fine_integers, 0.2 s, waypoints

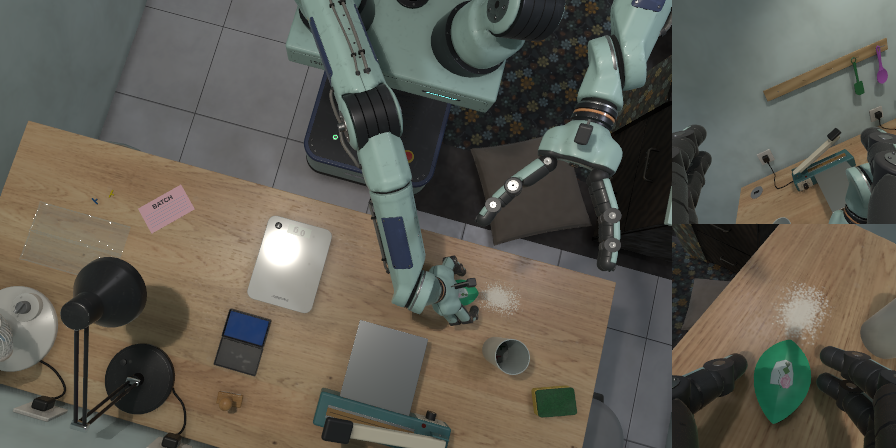R 617 316 43, -13 56 -82, 92 38 11, 74, tips 0 -50 176, 15 47 178, -15 47 178. L 533 291 539, 98 -11 -14, -15 -94 -31, 152, tips 0 92 177, 15 -91 178, -15 -91 178. Camera 696 3 1292, -12 -3 -99, -27 96 1
61704,31573,4349,-14280,-22173,-5859,7374,0,-4970,17624,1517,4653,17793,-1517,4653,17793,53256,29088,53881,-22193,4913,-19658,15230,0,9205,17655,1517,-9065,17799,-1517,-9065,17799

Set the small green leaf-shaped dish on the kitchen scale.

61762,31596,2942,-14298,-22155,-5973,7315,0,-4863,17624,1517,4754,17792,-1517,4754,17792,53254,29070,53888,-22192,4912,-19678,15230,0,9205,17655,1517,-9065,17799,-1517,-9065,17799
